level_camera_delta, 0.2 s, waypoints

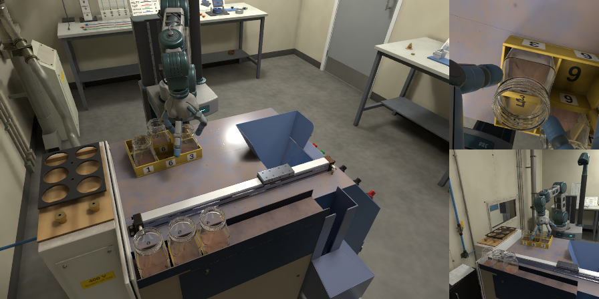R -133 581 848, 2 99 17, -99 0 12, 69, tips 0 -44 157, 123 0 140, 0 44 157, -123 0 139. Base. Camera 696, 1 62 79, 100 -1 0

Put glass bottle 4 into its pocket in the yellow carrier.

R500499500499500500500t500500500i501500499m500500500r499500499
